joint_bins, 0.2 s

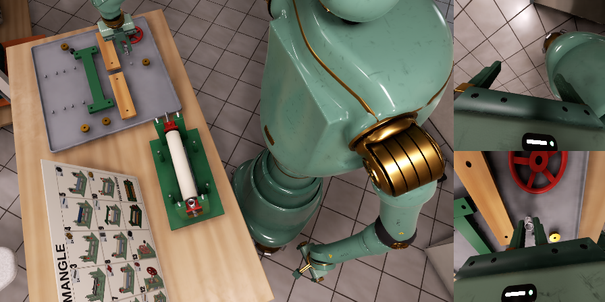R joints 68 65 -84 64 111 -82 111, 459 -548 901, 0 0 -100, -100 -3 0, 17. L joints -18 21 -19 55 30 -32 14, 75 344 521, 1 0 -100, 0 -100 0, 110. Torso joints 398. Base. Camera 402 331 1765, -15 -39 -91, -94 35 1

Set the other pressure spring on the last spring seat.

135 133 130 136 131 116 135 27 128 128 128 128 128 128 128 255 128 128 128 128
